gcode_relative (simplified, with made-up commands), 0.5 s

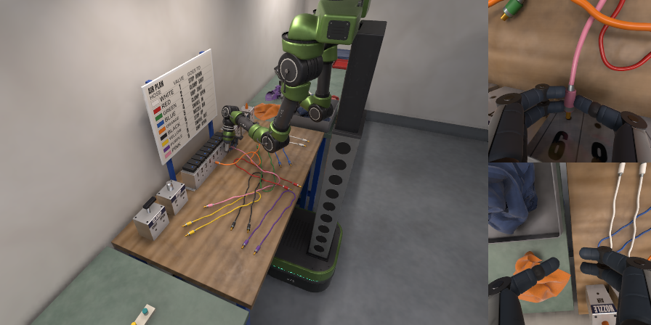R 300 -422 173, -10 0 -99, 0 100 0, 26, tips 0 -22 130, 12 21 131, -12 21 131. L 481 22 35, -1 -27 -96, 3 96 -27, 8, tips 0 13 128, 12 -12 130, -12 -12 131. Base. Camera -145 1180 969, 34 -71 -62, -91 -41 -3

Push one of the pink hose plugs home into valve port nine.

T1 G91 G1 X0.0 Y0.0 Z0.0 A0.0 B0.0 C0.0 S26.5
T2 G91 G1 X4.9 Y-0.3 Z0.2 A0.0 B0.0 C0.0 S0.0
